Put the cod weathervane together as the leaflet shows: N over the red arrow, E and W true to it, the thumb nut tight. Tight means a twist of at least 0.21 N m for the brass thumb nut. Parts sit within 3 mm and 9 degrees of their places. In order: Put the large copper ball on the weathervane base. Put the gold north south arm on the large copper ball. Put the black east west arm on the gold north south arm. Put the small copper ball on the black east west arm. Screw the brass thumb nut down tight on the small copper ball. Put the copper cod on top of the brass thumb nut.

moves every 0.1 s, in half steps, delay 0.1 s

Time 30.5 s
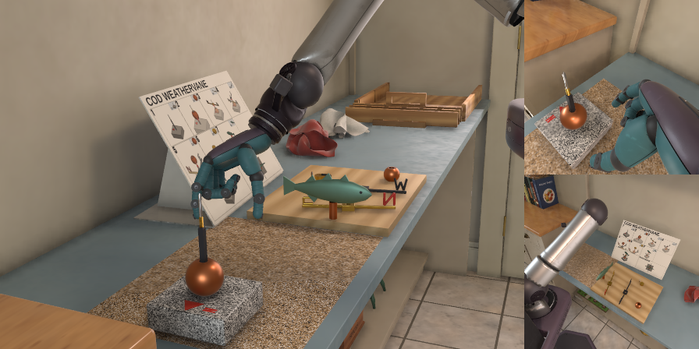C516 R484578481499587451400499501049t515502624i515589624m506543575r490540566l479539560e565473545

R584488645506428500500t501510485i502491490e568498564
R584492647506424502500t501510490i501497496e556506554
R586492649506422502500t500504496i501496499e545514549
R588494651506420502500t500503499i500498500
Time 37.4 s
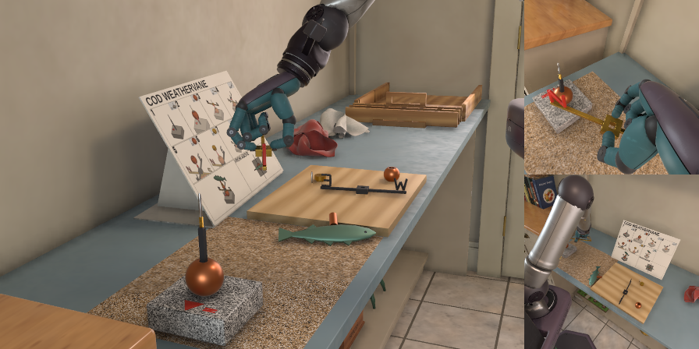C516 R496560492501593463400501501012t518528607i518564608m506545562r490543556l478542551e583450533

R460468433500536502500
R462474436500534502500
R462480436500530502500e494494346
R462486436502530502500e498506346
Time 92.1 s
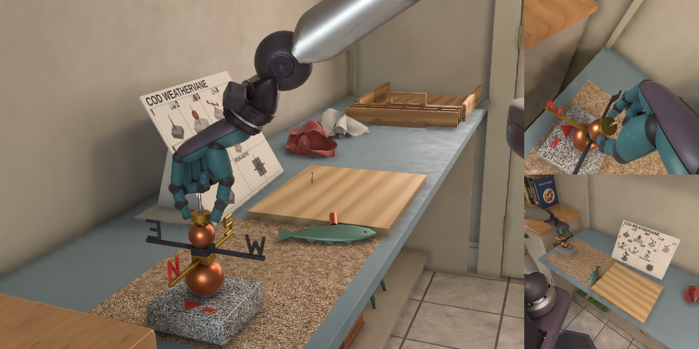C516 R475572458496600492406499534018t516525624i515571625m507545569r490541562l479540556e578472444

Rt484507500i516493500
Rt490509500i510492500
Rt500512500i500489499
Rt510516498i493484496
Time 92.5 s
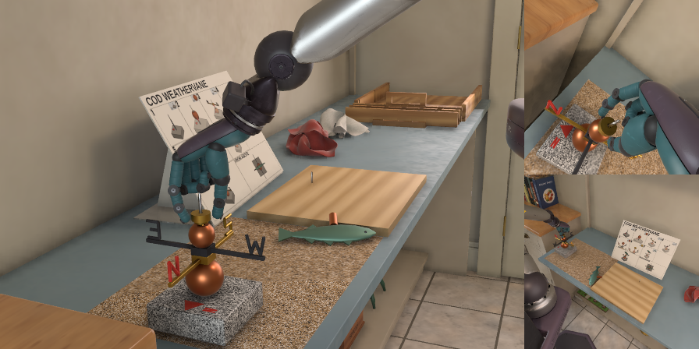C516 R475572458496600492406499534008t499532624i532563625m507545569r490541562l479540556e578472444

Rt514517497i491483494
Rt515511498i493487495
hold
Rt515511497i493487494
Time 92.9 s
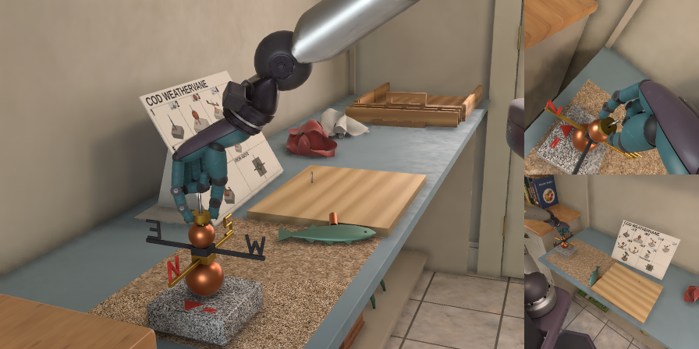C516 R475572458496600492406499534003t503535624i528560625m507545569r490541562l479540556e578472444

Rt515513496i492486494
Rt515514495
Rt514516494i493485494
Rt513518494
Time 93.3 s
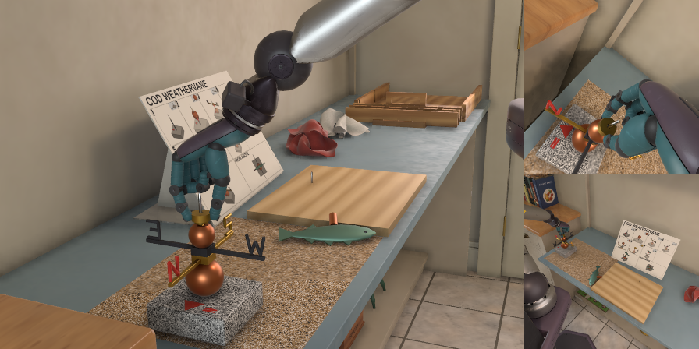C516 R475572458496600492406499534009t508531625i523564626m507545569r490541562l479540556e577472444

Rt512519493i496483494
hold
Rt503499499i497502500
Rt502496499i499505500
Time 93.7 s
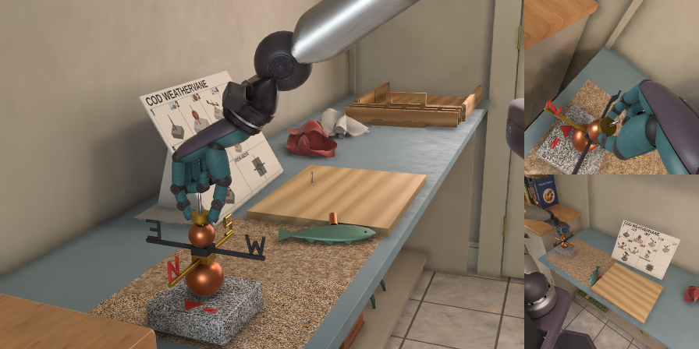C516 R475572458496600492406499534012t517529625i515566625m507545569r490541562l479540556e577472444

Rt500496500
Rt494497500i505502500
Rt487501500i512498500
Rt483506500i516494500
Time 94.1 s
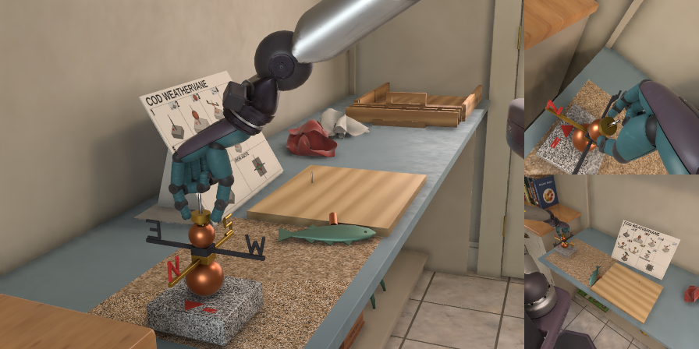C516 R475572458496600492406499534018t514525624i517570626m507545569r490541562l479540556e578472444

Rt487509500i513492500
Rt496511500i504490499
Rt507515499i495486497
Rt513517497i491483494
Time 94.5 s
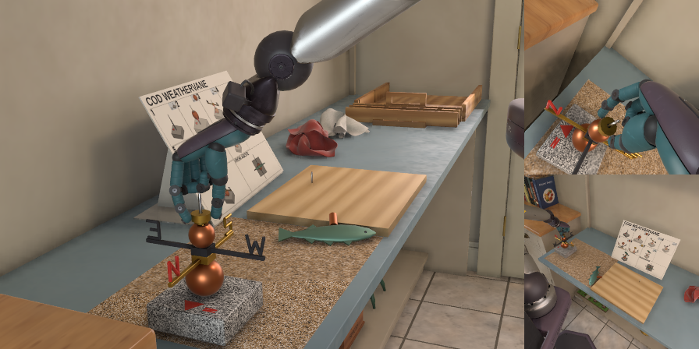C516 R475572458496600492406499534004t500534625i531561625m507545569r490541562l479540556e578472444

Rt515511498i492487495
Rt515510498
hold
Rt514513496i493487494
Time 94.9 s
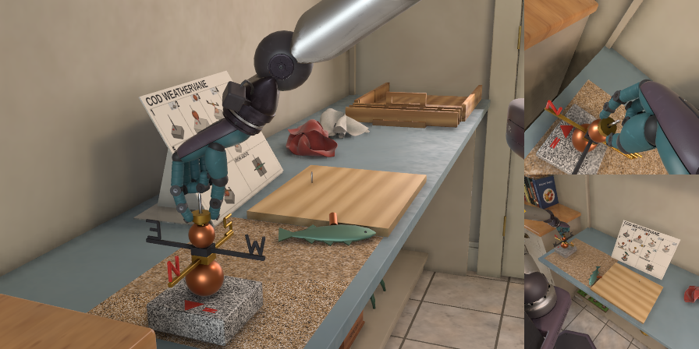C516 R475572458496600492406499534005t504533625i527561625m507545569r490541562l479540556e577472444

Rt514515495i493486494
Rt514516494i493485494
Rt513518493i495484494
hold
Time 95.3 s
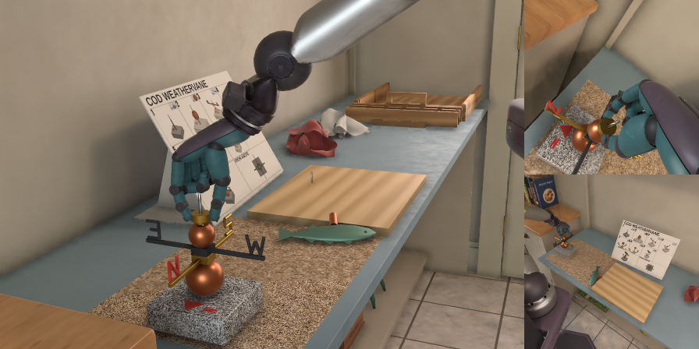C516 R475572458496600492406499534010t511530625i520565626m507545569r490541562l479540556e577472444

Rt509520493i499482494
Rt502500499i497501500
Rt501497499i498504500
Rt500495499i498505500
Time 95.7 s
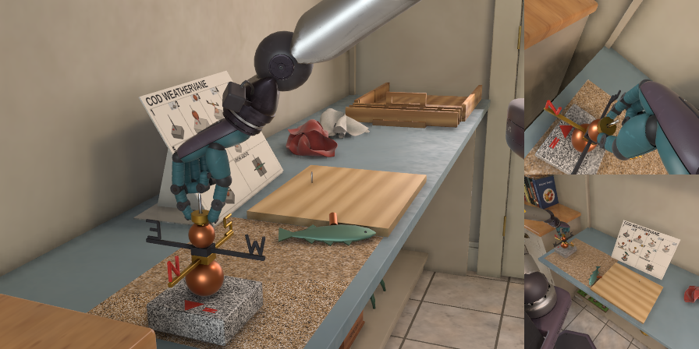C516 R475572458496600492406499534013t517529625i515567626m507545569r490541562l479540556e577472444

R502500502t497496500i503503500
Rt490499500i509500500
Rt484505500i515496500
Rt484508500i515493500
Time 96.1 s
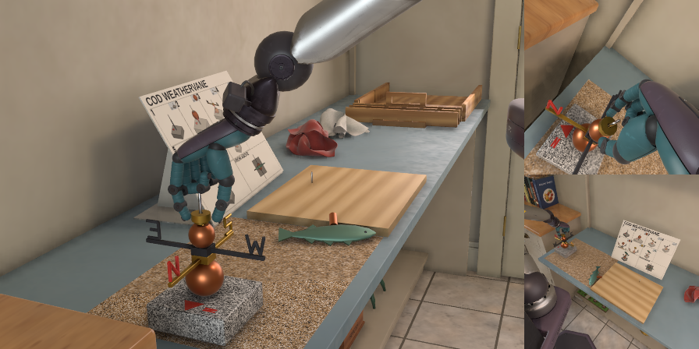C516 R475572458496600492406499534018t511525624i520570626m507545569r490541562l479540556e577472444

Rt492510500i508491499
Rt503513500i498488498
Rt512517498i492484495
Rt513516497i491483494
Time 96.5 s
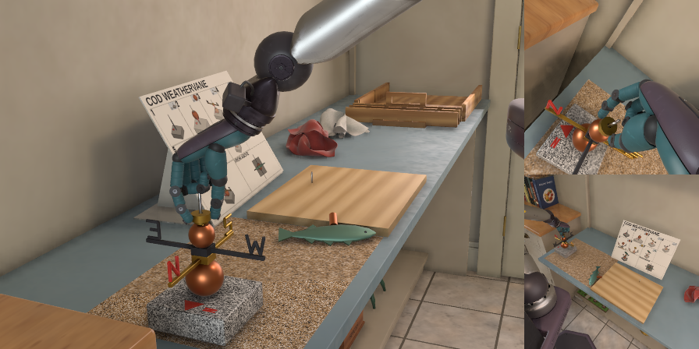C516 R475572458496600492406499534003t500535625i530560625m507545569r490541562l479540556e577472444

Rt515511498i493487495
Ri493487495
Rt516512497i493487495
Rt515514495i493486494
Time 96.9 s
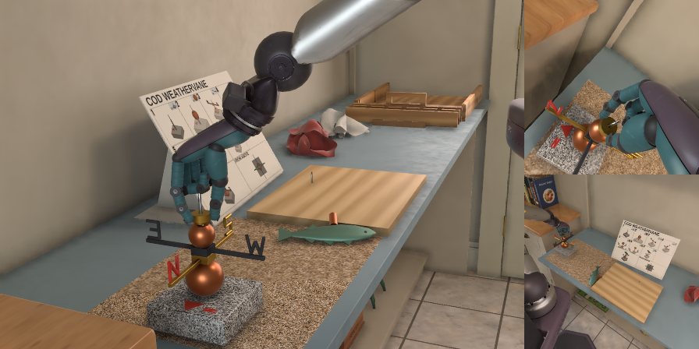C516 R475572458496600492406499534006t504533625i527561625m507545569r490541562l479540556e577472444

Rt514516494i493485494
Rt513518493i493484493
Rt512519493i494483494
hold
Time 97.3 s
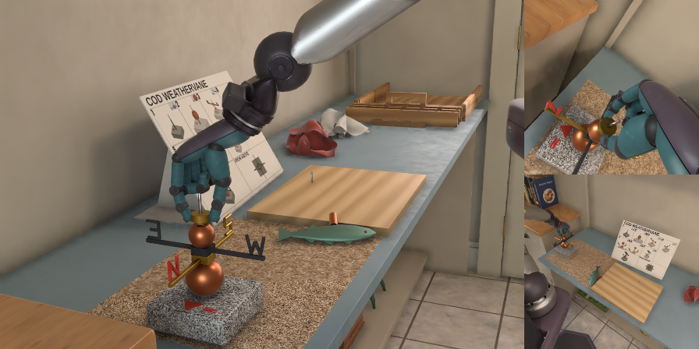C516 R475572458496600492406499534011t513529625i519565626m507545569r490541562l479540556e577472444

Ri500482494
Rt500498499i499503500
Rt499495499i499505500
Rt497495499i500505500
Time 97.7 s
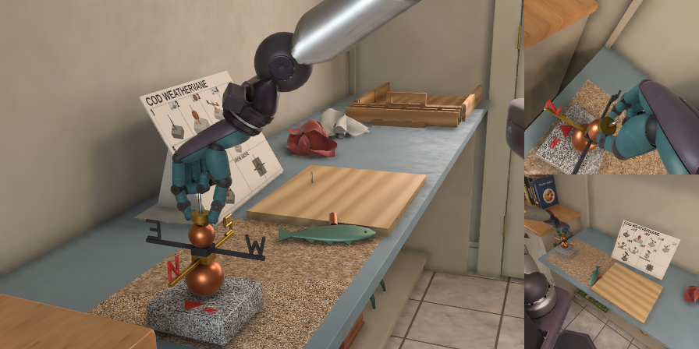C516 R475572458496600493406499534013t518528625i515567625m507545569r490541562l479540556e577472444

Rt492498500i507502500
Rt485502500i513498500
Rt483507500i516494500
Rt488509500i511492500
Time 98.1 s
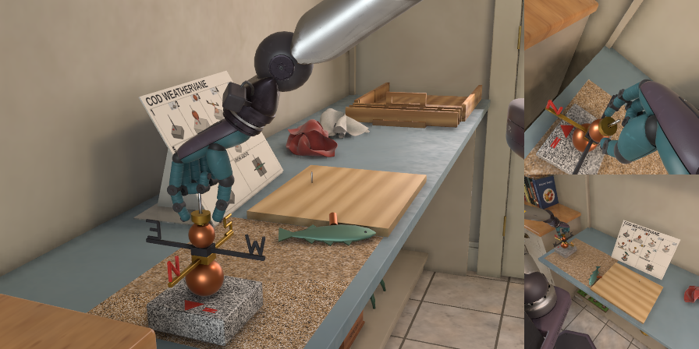C516 R475572458496600492406499534017t507526624i524569626m507545569r490541562l479540556e577472444

Rt499512500i503489499
Rt509515498i494485496
Rt514517497i491483494
Rt515511498i492487495
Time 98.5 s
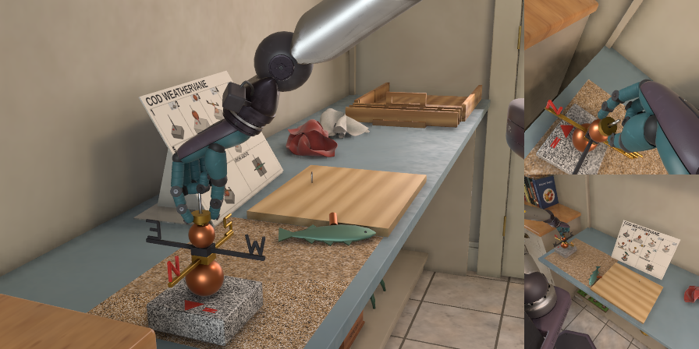C516 R475572458496600492406499534002t501536624i530560625m507545569r490541562l479540556e577472444

hold
Rt515511498i493487495
Rt515513496i493486494
Rt515515495i493486494
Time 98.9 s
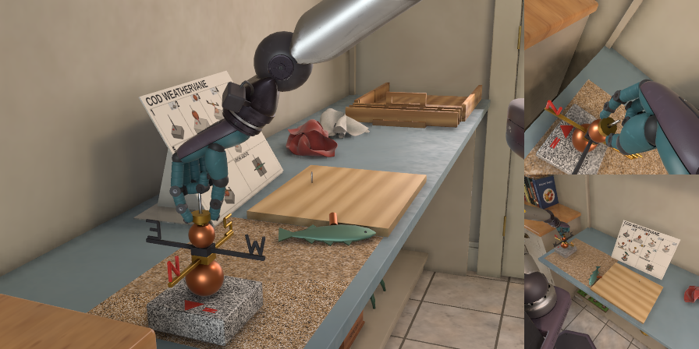C516 R475572458496600492406499534006t504533625i527562626m507545569r490541562l479540556e577472444

Rt514516494i493485494
Rt513518493
Rt512519493i496482494
Rt510520493
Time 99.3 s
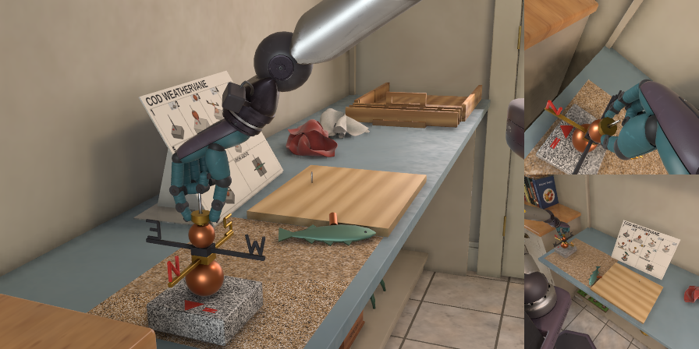C516 R475572458496600492406499534011t512529625i518566626m507545569r490541562l479540556e577472444

Rt504499500i497501500
Rt502496500i499504500
Rt499496500i499505500
Rt495497499i504503499
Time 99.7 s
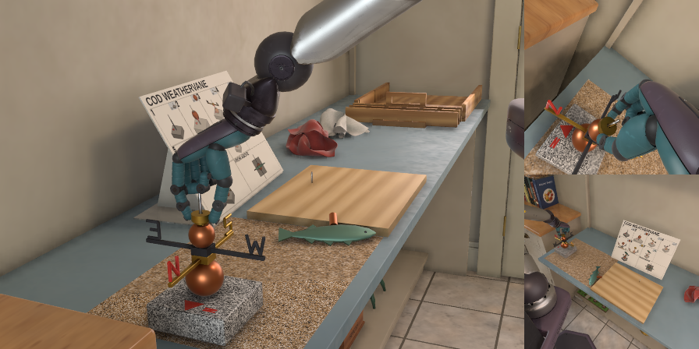C516 R475572458496600492406499534015t517527625i515569626m507545569r490541562l479540556e577472444

Rt488501499i510499499
Rt483505500i515495500
Rt485508500i514493500
Rt494510500i506491500
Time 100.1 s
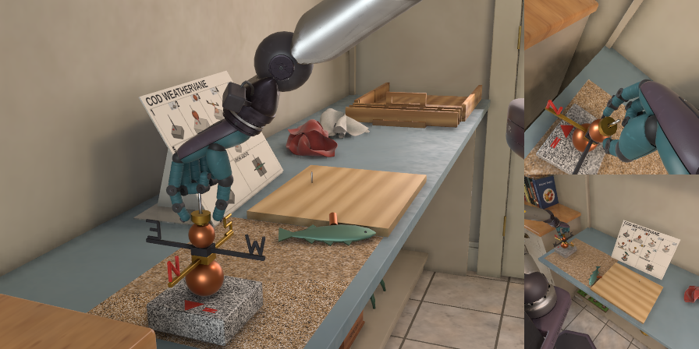C516 R475572458496600492406499534014t503528625i527568625m507545569r490541562l479540556e577472444

Rt505514499i497487498
Rt513517497i492483495
Rt516511499
Rt515510498i493487495
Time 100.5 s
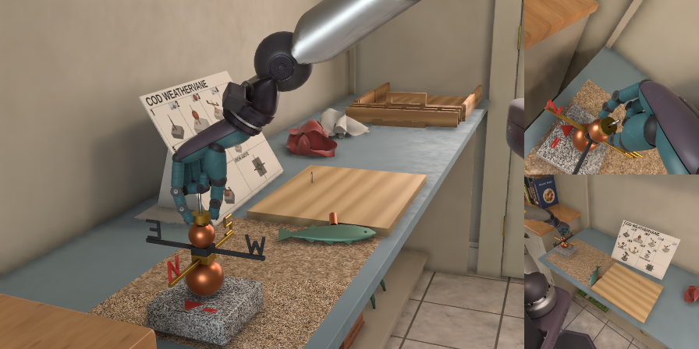C516 R475572458496600492406499534002t501536624i529560625m507545569r490541562l479540556e577472444

hold
Rt514512496i492487494
Rt515514495i493486494
Rt515515494i493485493
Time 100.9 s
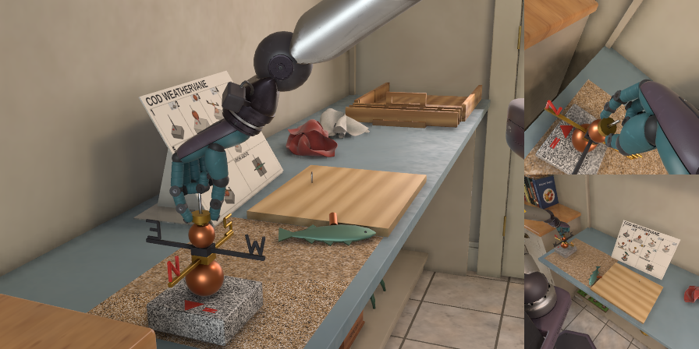C516 R475572458496600492406499534007t505532625i525562625m507545569r490541562l479540556e577472444

Rt514517494i494484494
hold
Rt510520493i498482494
Rt504500499i497501500
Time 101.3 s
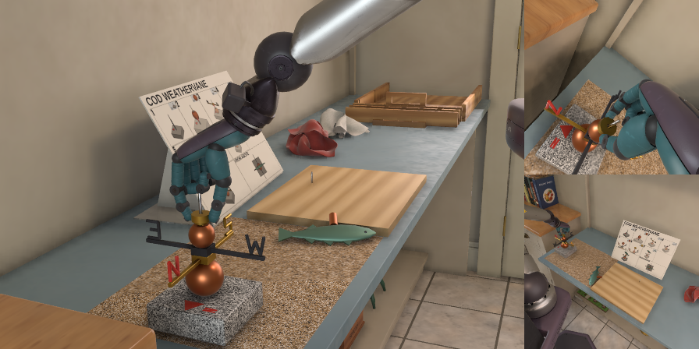C516 R475572458496600492406499534011t514529625i517565625m507545569r490541562l479540556e577472444

Rt503498499i498503500
Rt502496499i499505500
Rt498496500i501503500
Rt491498500i508501500
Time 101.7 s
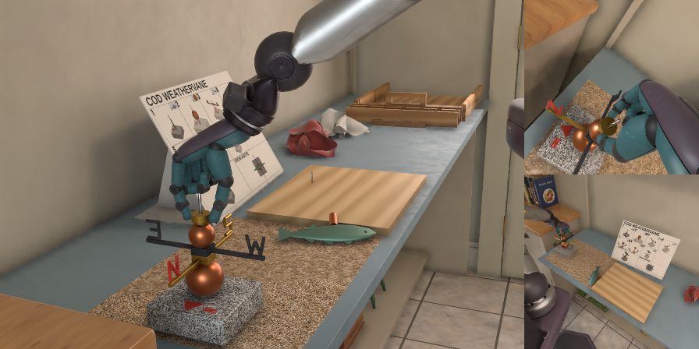C516 R475572458496600492406499534016t517527624i515570625m507545569r490541562l479540556e577472444

Rt484503500i514496500
Rt483508500i515493500
Rt490509500i510492499
Rt501512500i500489498
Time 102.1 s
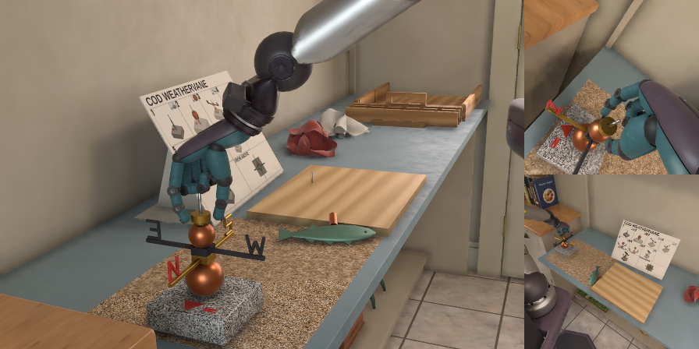C516 R475572458496600492406499534012t500529624i530566626m507545569r490541562l479540556e577472444

Rt510516498i493484496
Rt513517497i491483495
Rt515511499i493487496
Rt516510498
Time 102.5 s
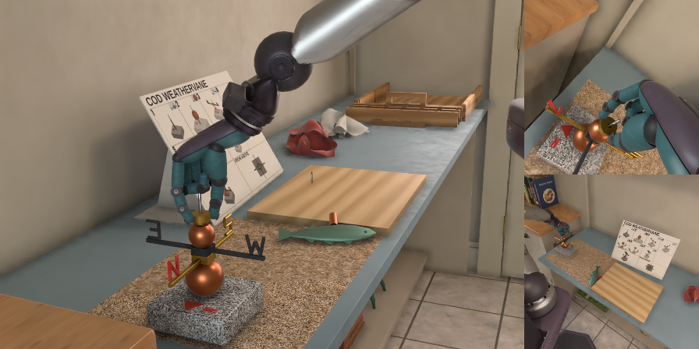C516 R475572458496600492406499534002t501536624i529560625m507545569r490541562l479540556e577472444

Rt516511497i494487494
Rt515514496i493486494
Rt514515494i492486493
Rt514517494
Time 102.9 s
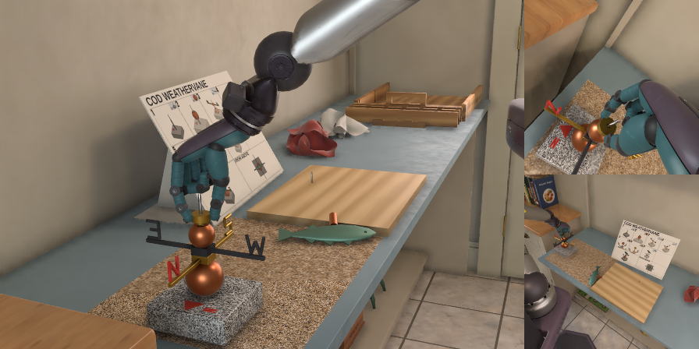C516 R475572458496600492406499534008t507532625i525563626m507545569r490541562l479540556e577472444

Rt513518493i495483494
Ri497483494
hold
Rt502498499i498502500
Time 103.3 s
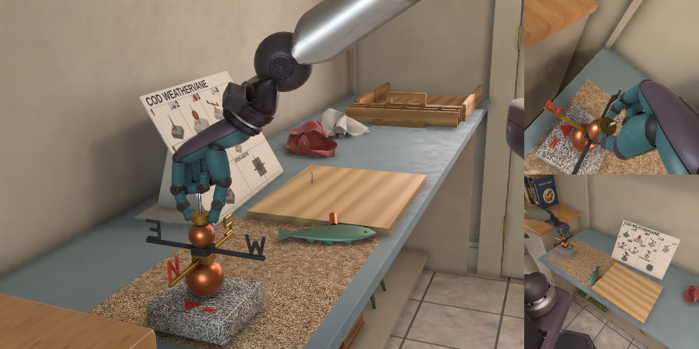C516 R475572458496600492406499534011t516530625i516565625m507545569r490541562l479540556e577472444

Rt500495499i499505500
Rt499495499
Rt494497500i505503500
Rt487502500i512499500
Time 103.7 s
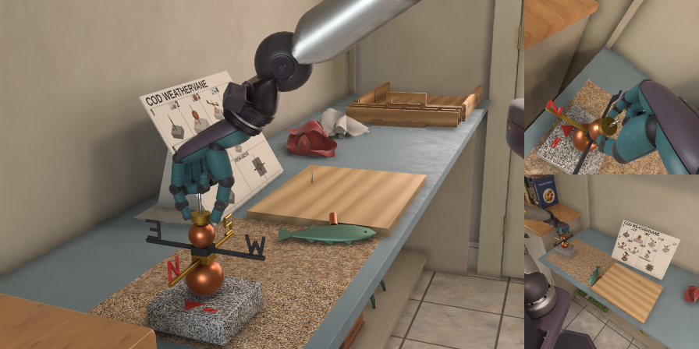C516 R476572458496600492406499534018t517525624i515570625m507545569r490541562l479540556e578472444

Rt483506500i516494500
Rt486509500i512492500
Rt496510500i504490499
Rt507515499i495486497
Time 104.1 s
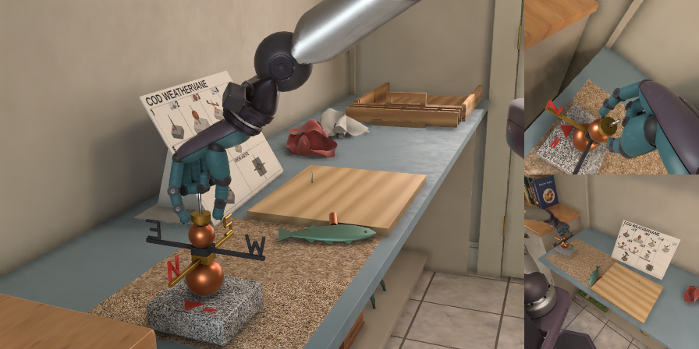C516 R475572458496600492406499534009t499531624i531564625m507545569r490541562l479540556e577472444

Rt513517498i491483495
Rt515511499i492487496
Rt515511498
Rt515512497i494487495
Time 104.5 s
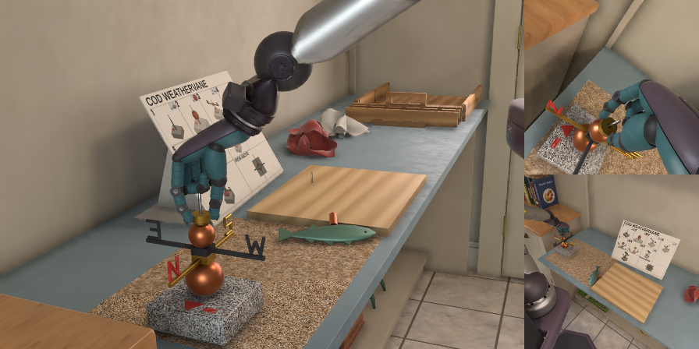C516 R475572458496600492406499534004t502535625i527561626m507545569r490541562l479540556e577472444

Rt515513496i494486494
Rt514515495i493485494
Rt514516494i493484493
Rt513518493
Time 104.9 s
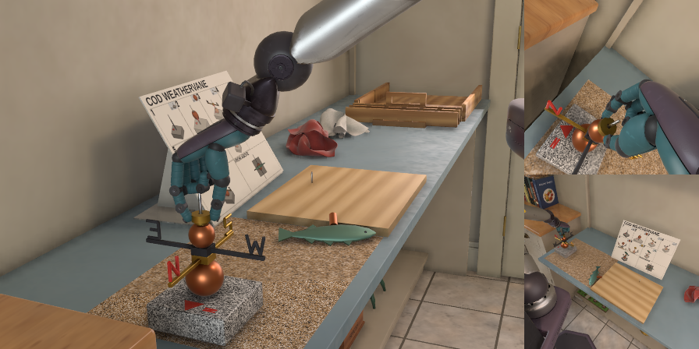C516 R475572458496600492406499534010t508531625i523564626m507545569r490541562l479540556e577472444

Rt512520493i497482494
hold
Rt502500499i498501500
Rt500497499i499504500
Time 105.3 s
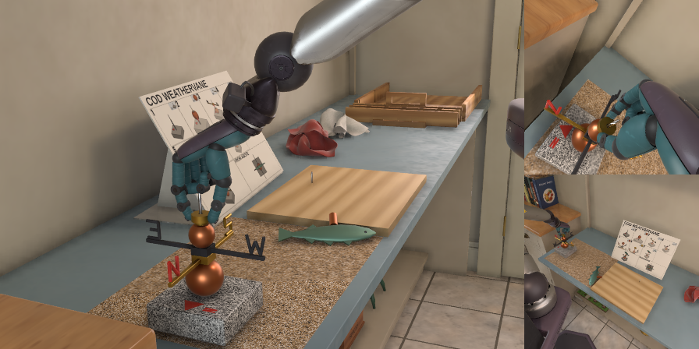C516 R475572458496600493406499534011t518529625i516566626m507545569r490541562l479540556e577472444

Rt500495500i499505500
Rt496497500i502503500
Rt489499500i509500500
Rt484504500i515496500
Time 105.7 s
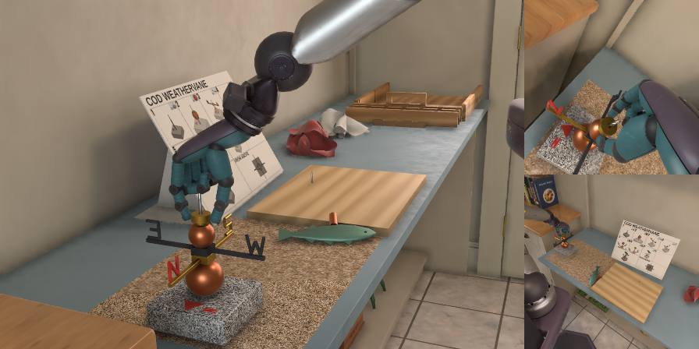C516 R475572458496600492406499534018t516525625i516570626m507545569r490541562l479540556e578472444

Rt484508500i515493500
Rt492510500i508491499
Rt503513499i498487498
Rt512517497i492483495
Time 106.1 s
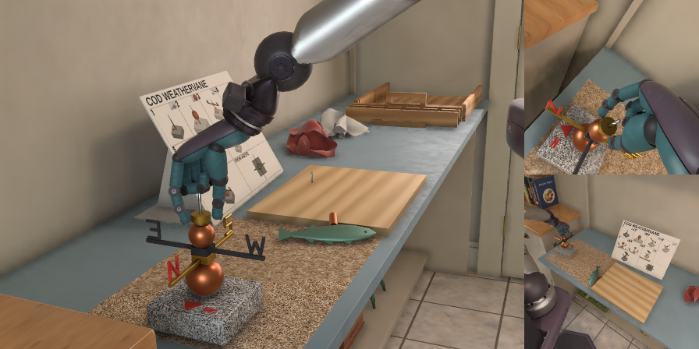C516 R475572458496600492406499534006t499533625i532563625m507545569r490541562l479540556e577472444

Rt513516497i491483494
Rt515511498i493487495
Ri493487495
Rt516511497i493487495
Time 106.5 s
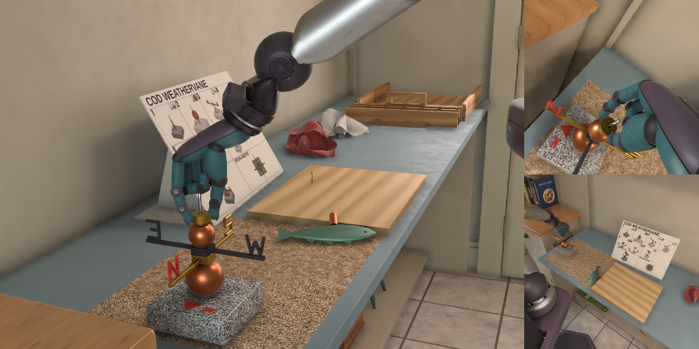C516 R475572458496600492406499534003t502535624i528560625m507545569r490541562l479540556e577472444

Rt515513496i492486494
Rt515515494
Rt514517493i493484493
Rt513518493
